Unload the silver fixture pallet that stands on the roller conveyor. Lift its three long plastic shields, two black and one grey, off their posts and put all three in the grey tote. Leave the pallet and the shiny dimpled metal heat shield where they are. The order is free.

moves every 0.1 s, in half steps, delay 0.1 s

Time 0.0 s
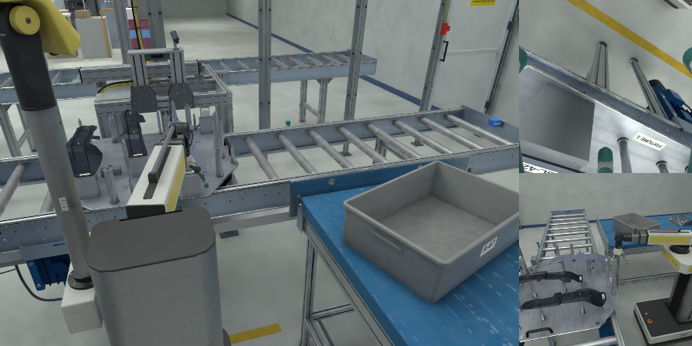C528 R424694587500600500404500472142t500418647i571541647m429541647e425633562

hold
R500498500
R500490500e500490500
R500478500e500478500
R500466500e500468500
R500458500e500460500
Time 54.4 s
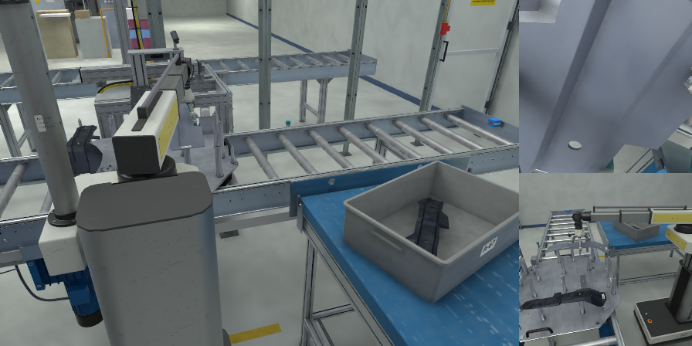C528 R412648666493600498598507521142t500415644i569540647m425544642e418589642

R501442498e500454500
R500452500e498454499
R500466500e497468501
hold
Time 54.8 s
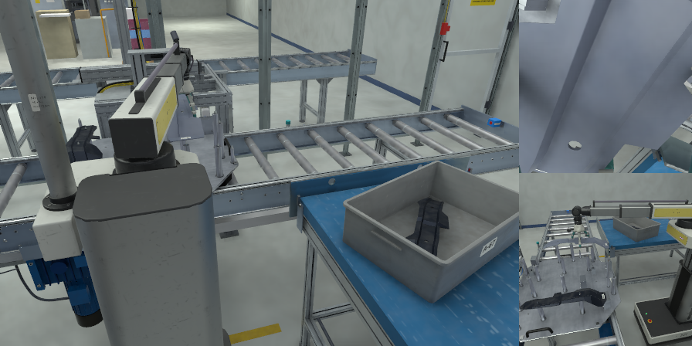C528 R413639666494600498598507521142t500415644i569540647m425544642e418579642

hold
hold
R503500499
R512498500
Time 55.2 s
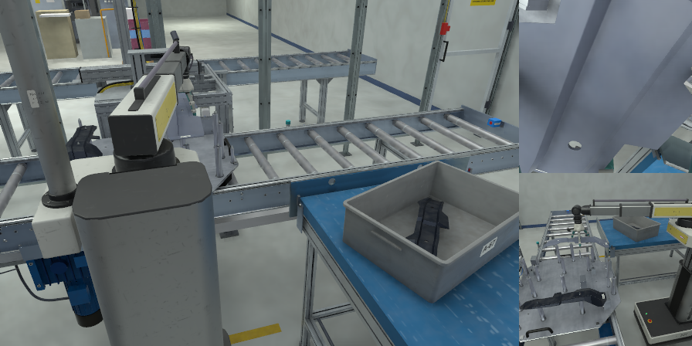C528 R413638666494600498598507521142t500415644i569540647m425544642e418577642

R530498501500502500500
R550500502500504500500
R572500501500506500500
R590500498500508500500
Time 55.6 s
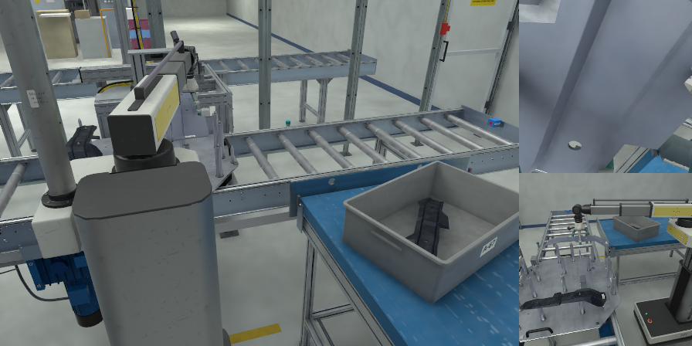C528 R420638666494600498598507519142t500415644i569540647m425544642e423577642

R608498495500510500500
R624498490500510500500
R638500484500512500500
R648500479498512499500
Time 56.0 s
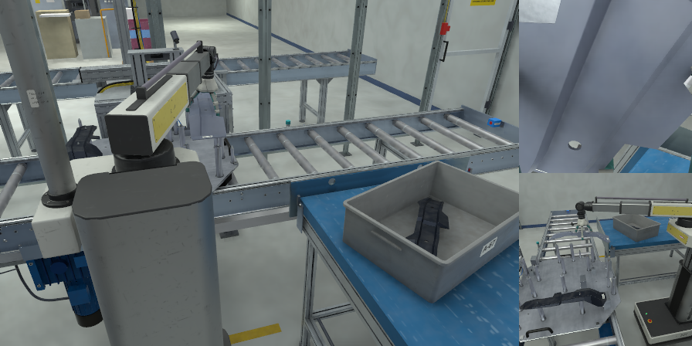C528 R443638665493600499599507512142t500415644i568540647m425544642e442577641

R656500472498514499500
R660498465500514500500
R664500456501514498500
R664500449499514497500
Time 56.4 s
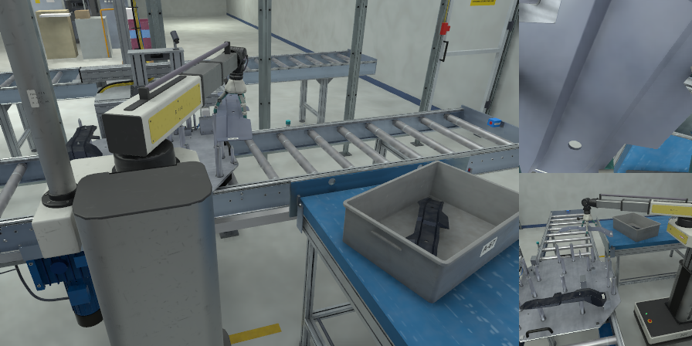C528 R476638658493600499600507502142t500415644i568540647m425544642e470577636

R659500444498514499500
R654500438500514500500
R645500433500514500500
R634500431498514499500i498491502m502491502
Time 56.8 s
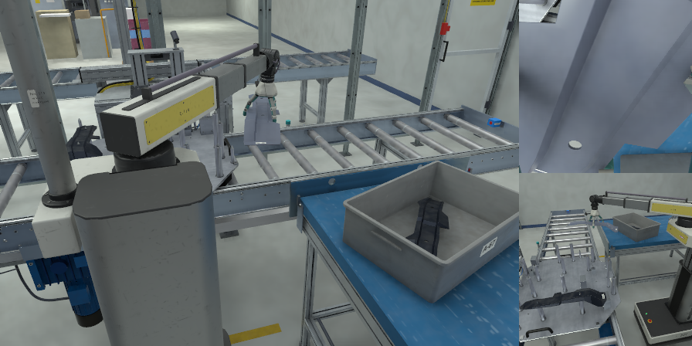C528 R508638646493600500599507492142t500415644i568540647m425544642e499577625

R622500433498512499500
R608500436498510499500
R592500439500508500500
R577500446501508498500
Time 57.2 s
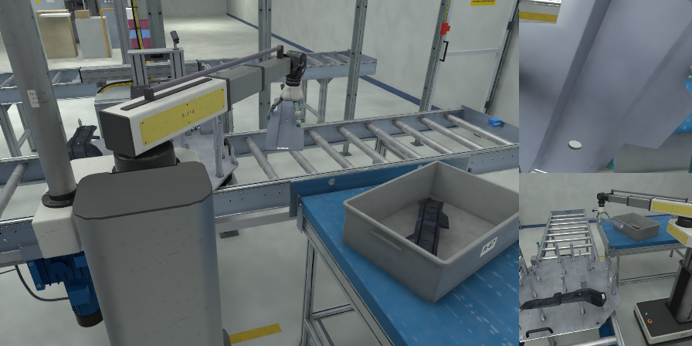C528 R533638632493600499598507484142t500415644i569540647m425544642e522577613

R562500455501508498500
R546500467498506499500
R529500478
R513500489
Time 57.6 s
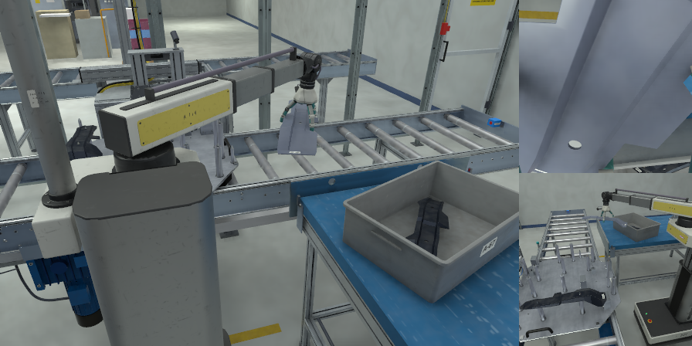C528 R545638624493600500598506479142t500415644i569540647m425544642e533577604

hold
R500500500
R500500500
hold
R501500498
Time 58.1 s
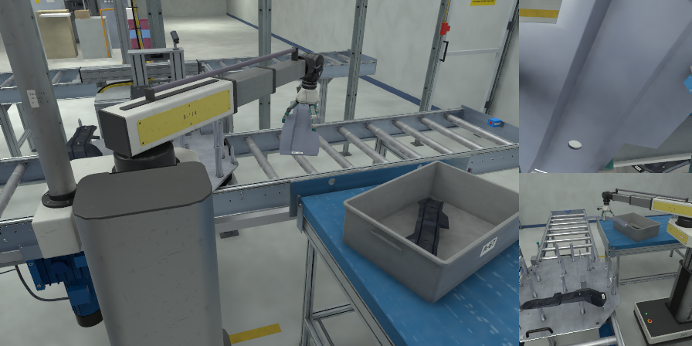C528 R546638623494600499598506479142t500415644i569540647m425544642e535577603

R509500496500502500500
R528500491
R550500483500504500500
R571500475500506500500
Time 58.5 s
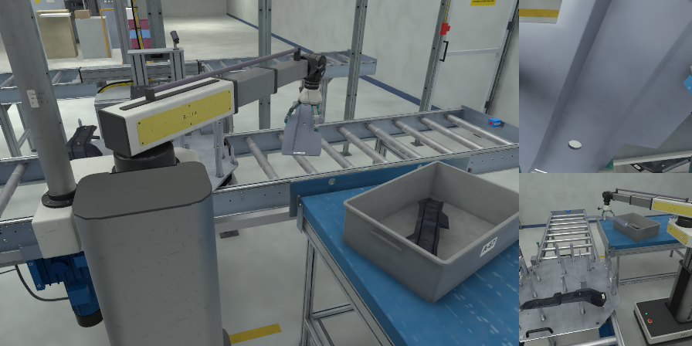C528 R550638622494600499597506478142t500414644i568540647m425544642e537577603

R592500464500510500500
R608500455500510500500
R624500444500512500500
R638500433500514500500
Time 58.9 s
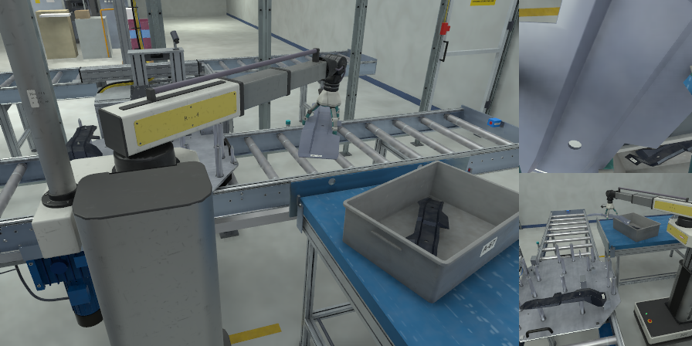C528 R569638614494600500596506472142t500414644i568540647m425544642e553577597

R645500421500514500500
R652500409500514500500
R655500397500516500500
R654500387500516500500
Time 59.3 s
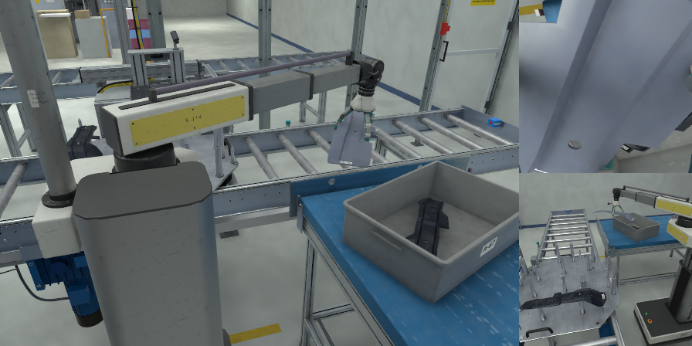C528 R600638597493600501592506462142t500415644i568540647m426544642e581577583

R649500379497516501500
R640500374497514501500
R632500372500514500500
R621500372501514498500
